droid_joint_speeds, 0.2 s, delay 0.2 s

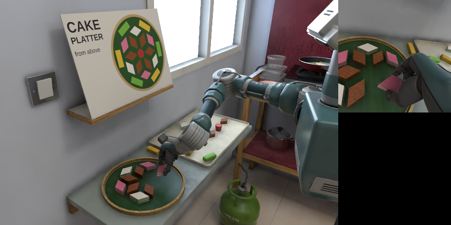R joints 88 33 -107 117 -137 92 -38, 525 -59 71, 21 19 -96, 68 -73 1, 18, tips 15 24 124, 15 69 125, 6 45 65, -10 42 58, -21 42 52. Torso joints 638. Base. Camera 238 673 666, 31 -85 -42, -94 -34 1

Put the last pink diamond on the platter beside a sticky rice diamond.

[-0.10, -0.20, 0.00, -0.05, -0.03, 0.05, 0.14, 0.97, 0.000, 0.000, 0.000, 0.000, 0.000, 0.000, 0.000, 0.000, 0.000, 0.000, 0.000, 0.000, 0.000, 0.000, 0.000, 0.001, 0.000, 0.000, 0.00]
